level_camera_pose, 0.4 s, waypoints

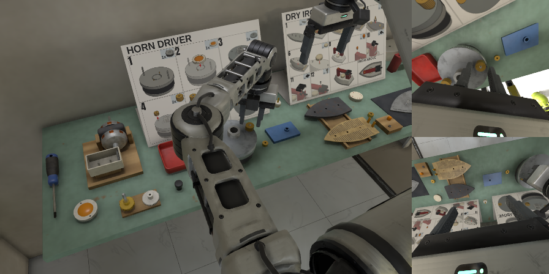R 297 405 660, 0 100 0, -90 0 -43, 110. L 123 575 587, 0 100 0, 97 0 -24, 36. Base. Camera 677, 0 74 67, 100 1 0
R574601415500600500410500457110 L531644397500600500597500476036 B500500500

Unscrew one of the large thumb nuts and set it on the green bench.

L531649397500600500596500471036
